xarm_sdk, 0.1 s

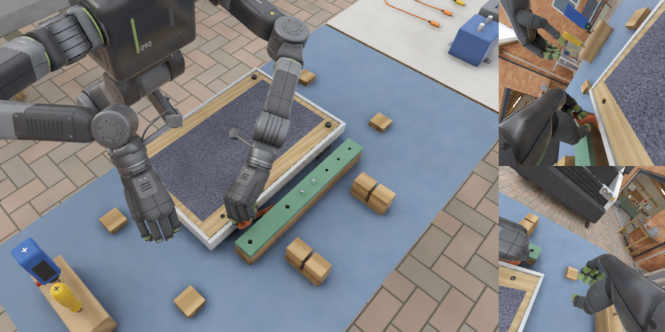R 522 -326 180, 0 1 -100, 97 -26 0, 30, tips 15 25 124, 21 69 125, 4 70 125, -13 70 121, -28 72 109. L 591 -176 73, 36 -22 -91, 0 97 -23, 4, tips 15 -33 124, 16 -59 125, 7 -44 64, -10 -43 56, -22 -42 51. Base. Camera 925 -498 904, -42 43 -80, 71 70 0
right.set_servo_cartesian([521.6, -326.0, 180.5, 179.8, -0.4, 75.1])
right.set_gripper_position(263)
right.move_thumb(14.7, 24.6, 124.1)
right.move_index(20.8, 69.1, 125.4)
right.move_middle(3.9, 69.5, 125.5)
right.move_ring(-12.7, 69.6, 121.5)
right.move_little(-27.6, 71.6, 109.3)
left.set_servo_cartesian([590.7, -176.0, 72.8, -165.6, 20.5, -174.9])
left.set_gripper_position(35)
left.move_thumb(15.0, -32.5, 124.1)
left.move_index(16.0, -58.5, 124.9)
left.move_middle(6.8, -44.5, 64.0)
left.move_ring(-9.8, -42.8, 56.4)
left.move_little(-22.0, -42.0, 51.2)
base.move(0.0, 0.0, 0.0)

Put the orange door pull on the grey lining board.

right.set_servo_cartesian([521.6, -325.9, 180.5, 179.8, -0.3, 75.1])
right.move_thumb(14.8, 24.9, 124.1)
right.move_index(20.8, 68.6, 125.4)
right.move_middle(3.9, 69.1, 125.5)
right.move_ring(-12.6, 69.1, 121.4)
right.move_little(-27.7, 71.2, 109.3)
left.set_servo_cartesian([589.3, -170.1, 82.8, -156.9, 19.8, -171.9])
left.set_gripper_position(0)
left.move_thumb(15.5, -40.6, 122.0)
left.move_index(16.9, -51.9, 123.2)
left.move_middle(6.7, -44.1, 64.5)
left.move_ring(-9.8, -42.9, 56.3)
left.move_little(-21.5, -41.5, 51.6)
base.move(0.0, 0.1, 0.0)
